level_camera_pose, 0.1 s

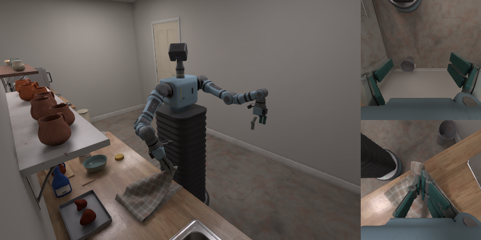R -84 616 834, 39 92 8, 20 0 -98, 2. L 503 566 1187, 0 100 0, 75 0 67, 120. Camera 1678, -2 39 92, 100 4 0
R479654459539592508520500402002 L626641547500600500575500567120

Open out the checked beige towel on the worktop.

R479647459547588510520500402004 L626642547
